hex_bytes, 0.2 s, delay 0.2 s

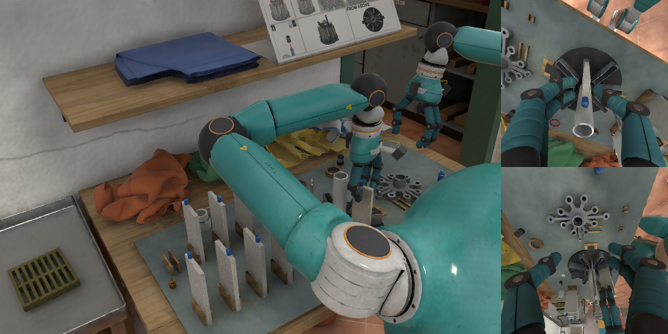R 355 565 1012, -22 97 -13, 51 0 -86, 69, tips 0 -44 146, 12 42 147, -12 43 146. L 209 602 842, 3 100 2, -60 3 -80, 25, tips 0 22 145, 12 -21 147, -12 -20 147. Base. Camera 753, -3 53 85, 100 6 0

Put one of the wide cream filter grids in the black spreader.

80080080080080080072A8008008008008008008008008008027F8701800800800CAC800800800800800800800800800800800800
